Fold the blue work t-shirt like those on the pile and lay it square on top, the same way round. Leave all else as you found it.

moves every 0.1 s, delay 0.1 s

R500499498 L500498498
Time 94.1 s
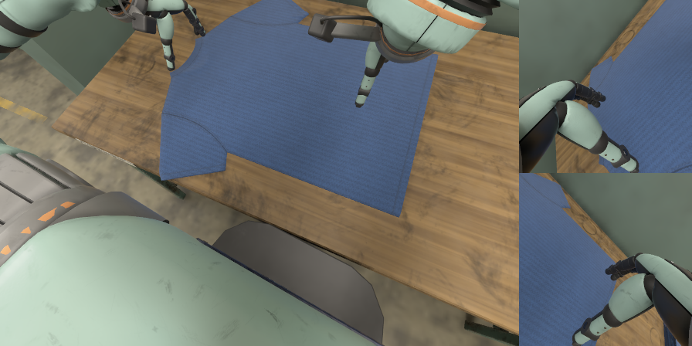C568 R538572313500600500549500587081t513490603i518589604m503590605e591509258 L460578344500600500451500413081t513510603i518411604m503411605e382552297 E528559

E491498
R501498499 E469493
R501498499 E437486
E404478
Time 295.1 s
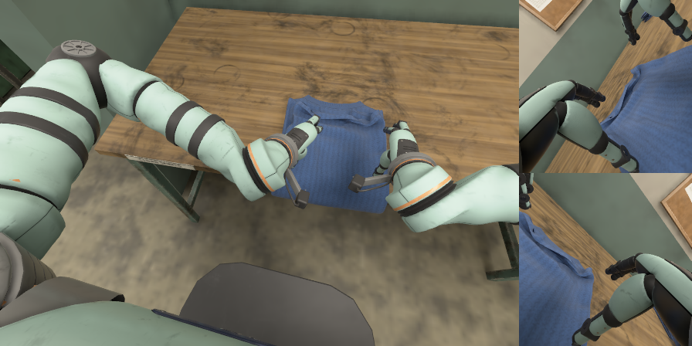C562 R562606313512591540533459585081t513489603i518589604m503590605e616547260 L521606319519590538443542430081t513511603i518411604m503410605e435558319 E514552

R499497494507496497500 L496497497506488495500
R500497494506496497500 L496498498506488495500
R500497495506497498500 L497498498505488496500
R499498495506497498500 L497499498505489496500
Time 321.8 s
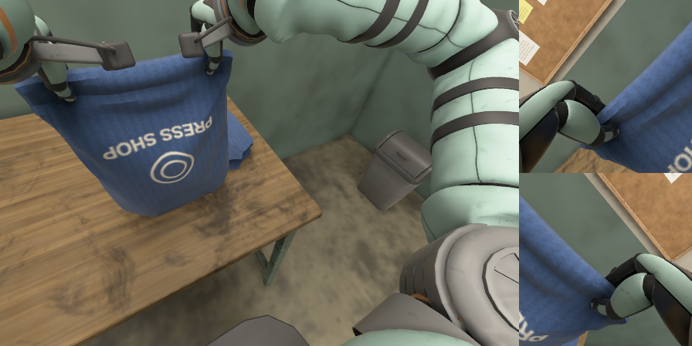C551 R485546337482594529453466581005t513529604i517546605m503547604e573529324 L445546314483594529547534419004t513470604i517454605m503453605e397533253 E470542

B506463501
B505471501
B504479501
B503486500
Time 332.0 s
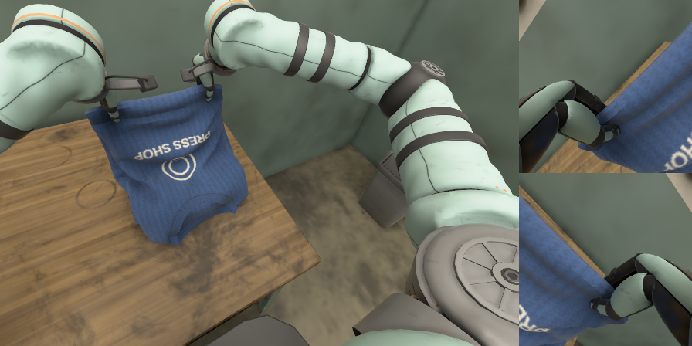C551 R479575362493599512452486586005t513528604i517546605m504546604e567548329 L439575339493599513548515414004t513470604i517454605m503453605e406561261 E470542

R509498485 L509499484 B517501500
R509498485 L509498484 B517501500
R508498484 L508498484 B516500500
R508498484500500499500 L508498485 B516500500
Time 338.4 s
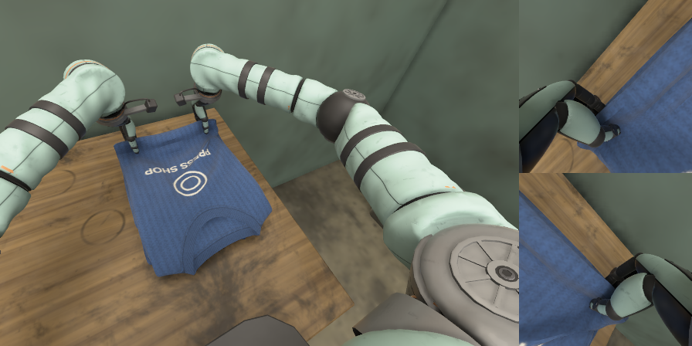C551 R472610375512597477453525585005t513528604i517545604m504546604e544562330 L432610353513597478547474415004t513470604i517454605m503453605e423566269 E470542

R497499504501501500500 L497498503502501501500
R497499504502501500500 L496499503
R497500504 L496500503501500501500
R498501503502501501500 L497501503502500501500
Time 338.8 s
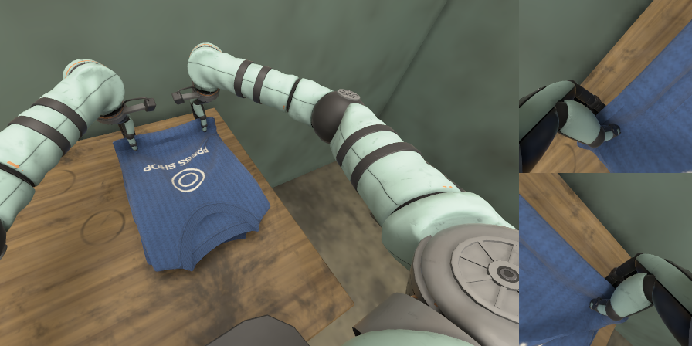C551 R471611378512597479454524586005t513528604i517545604m504546604e542562330 L430611356511597479546476415004t513470604i517454605m503453605e426564270 E470542

R498501502 L498501502502501501500
R498502502502500501500 L498502500502501501500
R498503501502500501500 L498503500502500501500
R499503500 L499503499
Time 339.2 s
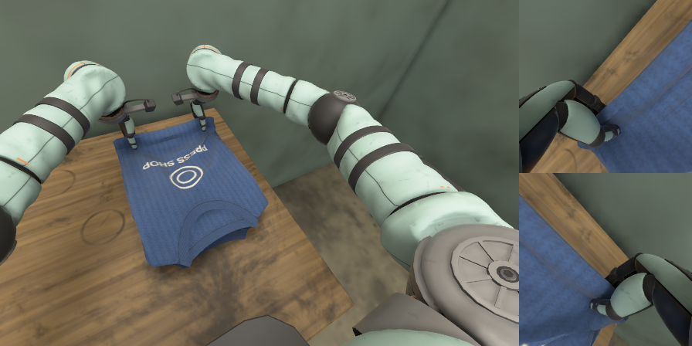C551 R470612380510598481455521586005t513528604i517545604m504546604e540563329 L429612358510598481546479414004t513470604i517454605m503453605e428564271 E470542

R500501500501500501500 L500501498501500501500
hold
L500499497501500500500
hold
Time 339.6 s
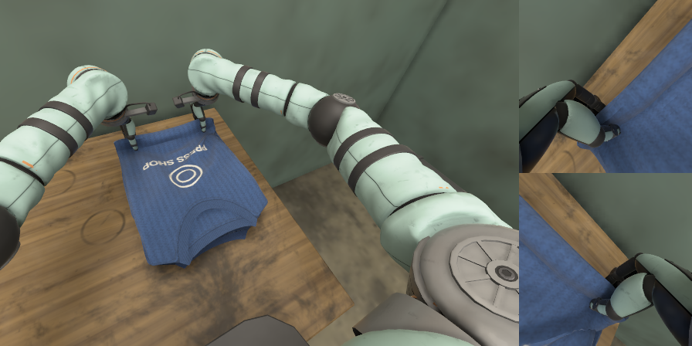C551 R470613380509598483454520587005t513528604i517546605m504546604e541564329 L429613359509598483546481413004t513470604i517454605m503453605e429564271 E470542

hold
hold
hold
R500499499
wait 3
R499498499501499500500t501515495i500492497m500497499 L499498498t501487495i500509496
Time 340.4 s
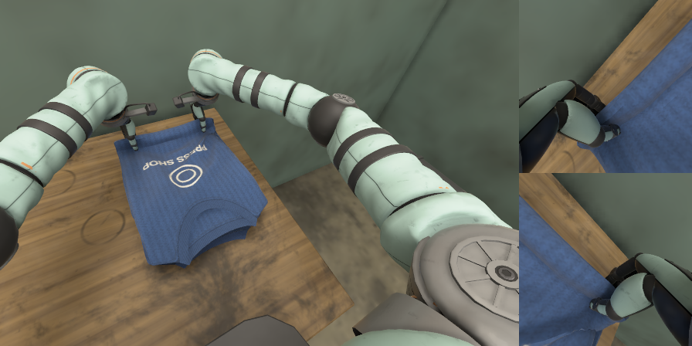C551 R470613381509598482454520587005t513528604i517546605m504546604e540564329 L429614359509598483546481413004t513470604i517454605m503453605e428565271 E470542

R499498501502499500500t500509498i500498499m500501500 L499498499501500500500t500493498i501503498m500500499
R499498501503500501500t500499500i500507501m500507501 L499498500502500501500t500503500i501494500m500494500
R499498501504500502500t499499500i500505500m500505500 L498498500503500502500t500503501m500495501
R499498501504500503500t499493500i500510500m500510500 L499497499504500502500t499510501i500489500m500490500
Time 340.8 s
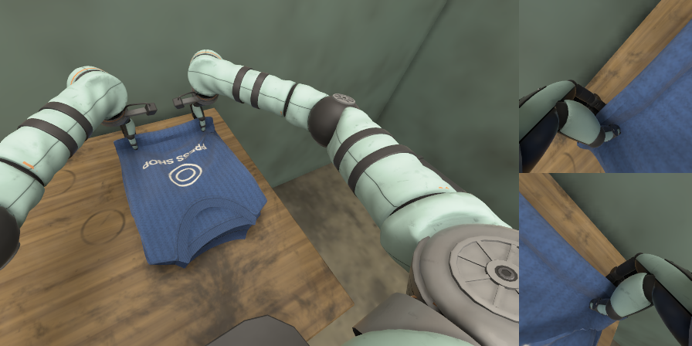C551 R469613381508599486454516587010t513528604i517550605m503550605e541564329 L428614360508599485546483413008t513471604i518451605m503450605e429564271 E470542

R499497500504500503500t499497500i500504500m500503500 L499496499505500502500t499506501i500494500m500496500
R499496500505500503500t500492500i500509500m500506500 L498497499505500503500t500509500i500492500m500493500
R499496500506500503500t500496500i500502500m500501500 L499497499506500503500t500502500i500499500m500499500
R499497500506500503500t500493500i500506500m500507500 L499496499506500503500t500506500i500494500m500493500
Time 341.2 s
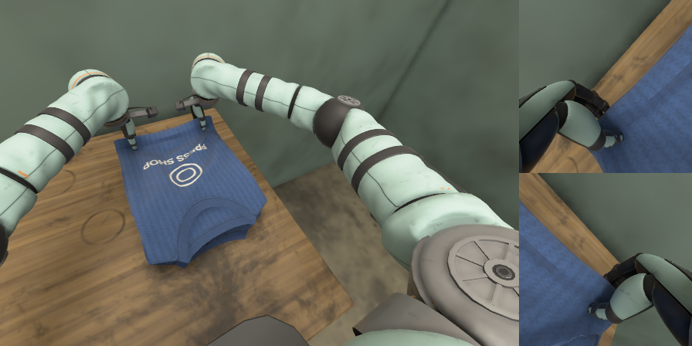C551 R468613383504600493453508588023t513521605i518558605m503557605e543565329 L428613361504600492547491412025t513480605i518442605m503443605e425566270 E470542

R499497500506500503500t500499500i500501500m500502500 L499496499506500503500t500501500i500499500m500498500
R499496500506500503500t500494500i500506500m500507500 L499496499506500503500t500506500i500493500m500493500
R500496500506500503500t500499500i500502500m500502500 L500497499506500503500t500502500i500498500m500498500
R499496500506500504500t500493500i500507500m500507500 L499496499506500503500t500507500i500493500m500493500
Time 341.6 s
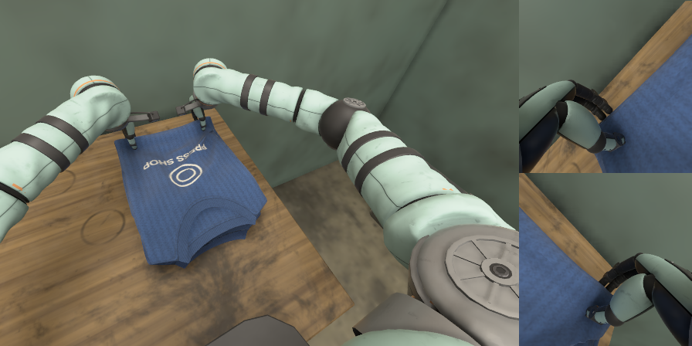C551 R468612384499600503453497588034t513516605i518563605m503563605e547566329 L427612362499600503547503412035t512484605i518437605m503437605e420570267 E470542

R499495500506500504500t500498500i500501500m500501500 L499495499506500503500t500502500i500499500m500499500
R500495500505500503500t500493500i500506500m500506500 L500496500506500503500t500507500i500494500m500494500
R499496500505500502500t500498500i500501500m500501500 L499497500505500503500t500502500i500499500m500499500
R498496500504500502500t500493500i500507500m500507500 L499496500504500502500t500507500i500493500m500493500
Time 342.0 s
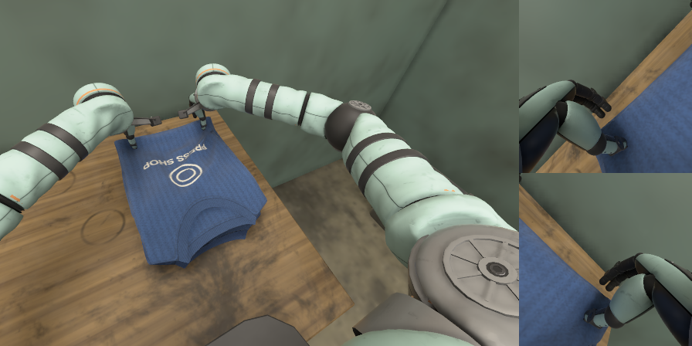C551 R467611385494599512453487588044t512511605i518567605m503567605e550567329 L427611363494599511547513413044t512489605i518432605m503432605e417571265 E470542

R499496500503500502500t500499500i500502500m500502500 L499496500503500501500t500502500i500498500m500498500
R499496501503500502500t500494500i500507500m500507500 L498496500502500501500t500507500i500493500m500493500
R499497501t500494500i500506500m500506500 L499496500502500501500t501506500i500494500m500494500
hold
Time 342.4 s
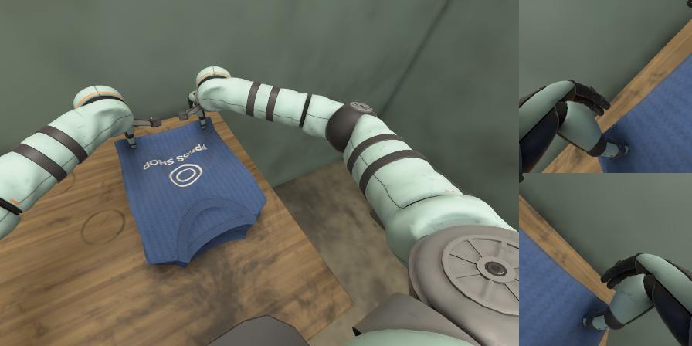C551 R467610386492598515454483587052t512508605i518572606m503572605e550568329 L426610364492599514547516413053t512493605i518428605m503428605e417572265 E470542

hold
Lt500501500
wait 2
R500493498t500497500i500502500m500503500 L500494498t500502500i500498500m500498500
R500488498i500503500 L500489498t500503500i500497500m500497500
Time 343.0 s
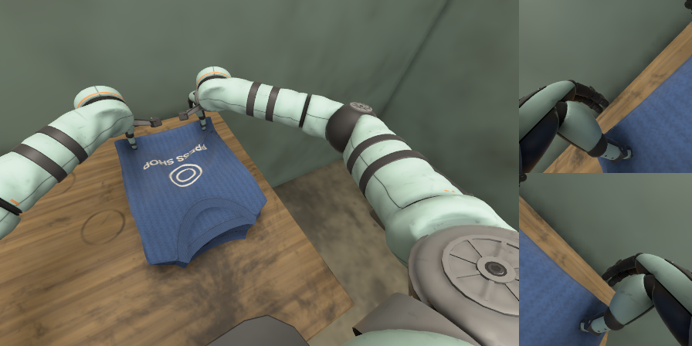C551 R467610386492598515454483587060t512503605i518576605m503576605e550568329 L426610364492599515547517413061t513498605i518424605m503424605e417572265 E470542

R500484497t500494500i500506500m500506500 L500484497t500506500i500494500m500494500
R501480496t500497500i500503500m500503500 L501481495t500503500i500497500m500497500
R503479494t500494500i500506500m500506500 L502480494499500500500t500505500i500495500m500495500e497490501
R504480492499500499500t501497500i500503500m500503500 L503480492e496489501
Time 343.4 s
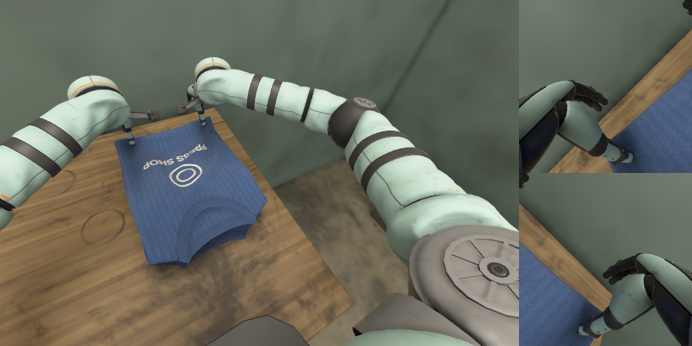C551 R467604385492598515454483587070t512498605i518581606m503581605e551565330 L426604363492599515547517413071t513502605i518419605m503419605e416570265 E470542

R506480489498500498500t501496500i500504500m500504500 L505479488498500499500t500504500i500496500m500495500
R509480486497500498500t500497500i500503500m500503500 L506480483497500498500t500503499
R512481481497500499500t500497499m500503500e512486501 L508481478497500498500i500498500m501497500
R515482478497500499500t500497499i500502499m500503500 L509482475497500499500t500502499i500498499m501497500
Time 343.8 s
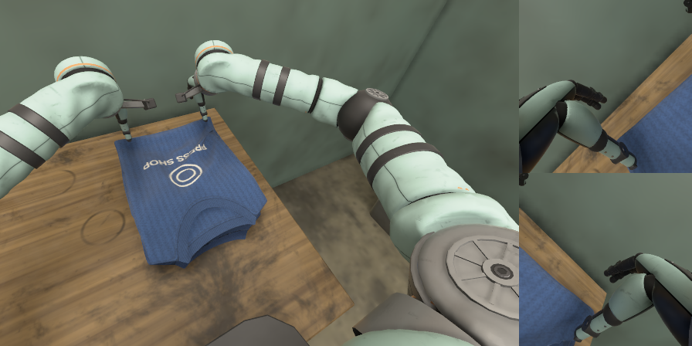C551 R470595380494599512453486587080t513493604i518586605m503585605e556559330 L429595358494599512547514413081t513507604i518414605m503414605e411566263 E470542

R517485476497500498500 L511486473497500499500
R518488475497500498500i500503499m500502500 L511489472497500498500t500503499i500498499m500498500
R517492476497500498500t500499500i500504499m500502500 L511492474i500497499
R515495479t500499500 L510494476498500499500t500501500
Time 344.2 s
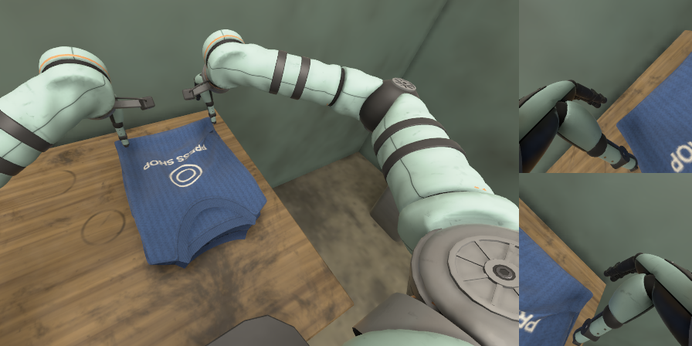C551 R477590371495599510453489588081t513491604i518585606m503588605e563555330 L433590348495599509547510412081t513509604i518415606m504412605e407567261 E470542

R512496483498500499500t500499500i500503499 L508496480498500499500t500501500i500496499m500499500
R509497487 L505498485498500499500
R504498492 L503499491
hold
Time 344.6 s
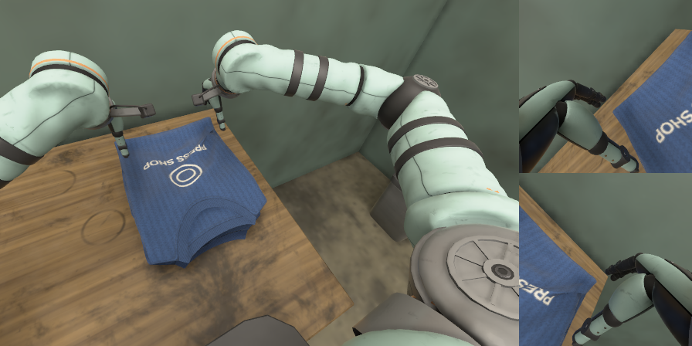C551 R482589364496600507453492588081t513490603i518589604m503589606e569553329 L436589339496600507547508412081t513511603i518411604m504411605e404568259 E470542

hold
hold
R499500500500499500500t500501500i500499500 L498499500t500499500i500501500m500501500
R498501502t500502501i500498501m500498500 L497501502t500497501i500503501m500502500
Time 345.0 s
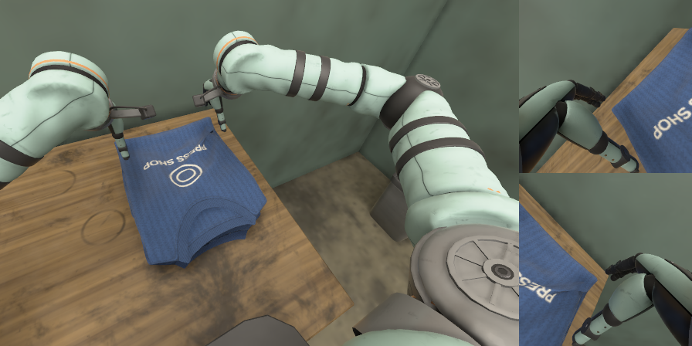C551 R482589363497600507453493588081t513490603i518589604m503589606e569553329 L436589339496600506547507412081t513511603i518411604m504411605e404568259 E470542

R496502504499499499500t500506502i500497501 L496503505499500500500t500496501i500505501m500501500
R495504505499498499500t500503501i500496501 L494504506t500496501m500502500
R495506506499498500500i500498501m500501500 L493506507499499499500t500496501m500501500
R494507508499498500500t500505501i500495501m500498500 L492507509t500492502i500504501m500503500
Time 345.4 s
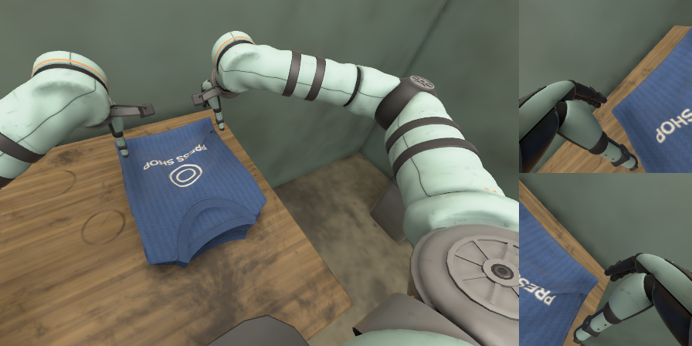C551 R481591366497600505451494587080t513494605i518585606m503587605e567555329 L434591342497600505547506412080t513506604i518416605m504412605e405569259 E470542

R493508509499497499500t500502500i500499500 L492508510t500496500i500503500m500504500
R493509508499497499500t500504500i500496500m500493500 L492509510499499499500t500496500i500504500m500507500
R493511508500497499500t500503499m500491499 L491510509t500499499m500505500
R494511508500496499500t500506500i500495500m500494500 L492511509499499499500t500498499i500503500m500507500
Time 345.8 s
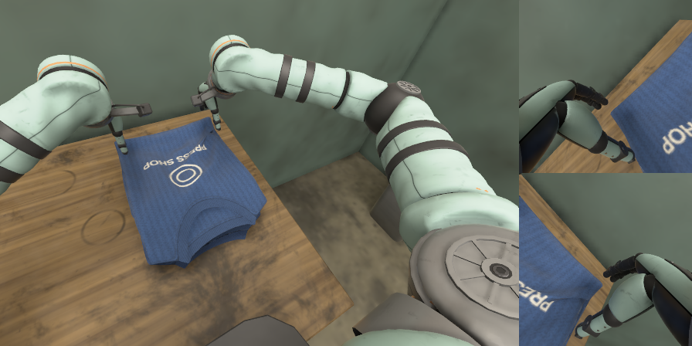C551 R478595370498600503448497585074t513497605i518582606m503585605e564557330 L431595346498600503548504412070t513501605i518420606m504417605e407569260 E470542

R494512507499496500500t500504500m500495500 L493512508t500497500i500504500
R495512506499497500500t500506500i500495499m500495500 L494512507499499500500t500494500i500507500m500507500
R496513504499497499500i500491500 L495513505499499499500i500509500
R497513502499496499500t500506500i500491500m500495500 L496513503t500494500i500504500m500505500
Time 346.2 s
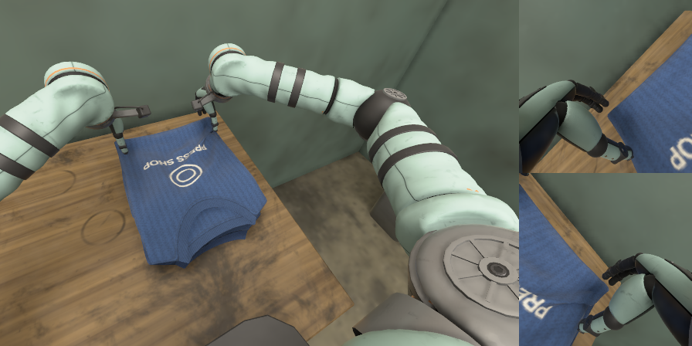C551 R476601374499600501443498582062t513502605i518577606m503577605e560561330 L428601351499600501549501413062t513498605i518424606m504424605e410570262 E470542

R498512500i500495500m500495500 L498513500499500500500i500504500m500505500
R500512500500499500500t500504500i500497500m500495500 L500512499t500496500i500503500m500505500
R500512499t500504500m500495500 L500512498t500496500m500504500
R500511498t500501500m501500500 L500511498t499500500i500501500m500501500
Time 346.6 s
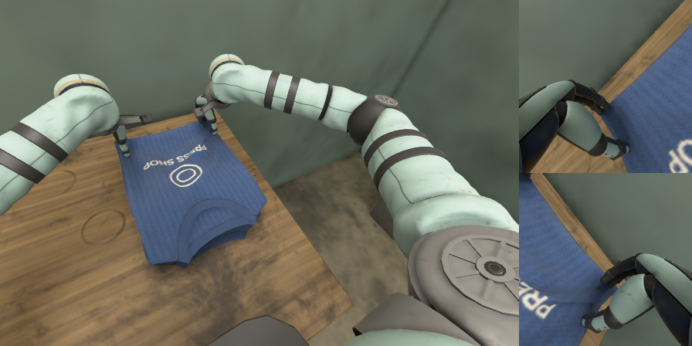C551 R475608375500600500440500580050t513508605i518569606m503571605e559564330 L427607352500600499550500413050t513492605i518431606m504430605e411572262 E470542

R500510498500500500500t500506500i500495500m500498500 L500510498t500495500i500504500m500502500
R500509498t500501500i500499500m500499500 L500509498t500499500i500501500m500501500
R500508499t500507499i500496499m500497499 L500508498t500496500i500503500m500502500
R500506499t500512498i500492498m500494499 L500507499t500490499i500507499m500505499
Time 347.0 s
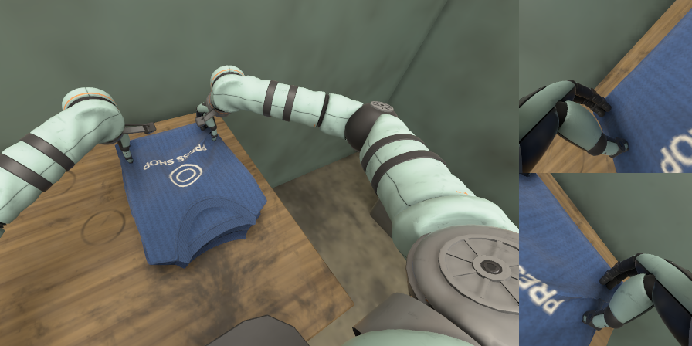C551 R475613375500600500440500580043t513512605i518566606m503569605e559567329 L427613352500600499550500413044t513489605i518434606m504432605e411575261 E470542

R500504499t500510499i500493499 L500505499
R500503498t500505500i500496500 L500503498t500493499m500504499
R500502498m500497500 Li500503500m500504500
Rt500499500 Lt500499500
